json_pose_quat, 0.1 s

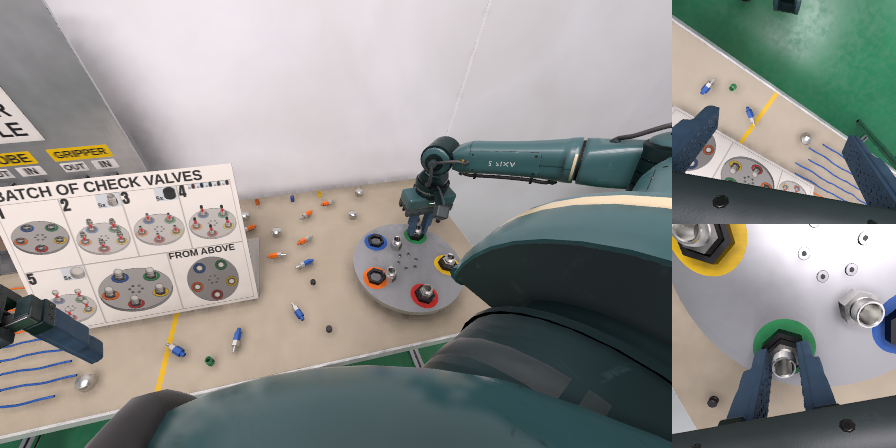R 354 -473 66, 0 0 -100, 38 92 0, 24. L 312 164 266, 0 0 -100, 0 100 0, 110. Base. Head -34 45. Camera 97 -46 533, 59 -40 -70, -56 -83 0
{"right": {"position": [0.354, -0.473, 0.066], "rotation": [0.002, -0.195, -0.981, 0.001], "gripper": 0.024}, "left": {"position": [0.312, 0.164, 0.266], "rotation": [0.000, -0.001, 1.000, 0.000], "gripper": 0.110}, "base": [0.000, 0.000, 0.000], "head": [-0.599, 0.780]}

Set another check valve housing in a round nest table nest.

{"right": {"position": [0.354, -0.473, 0.065], "gripper": 0.038}}
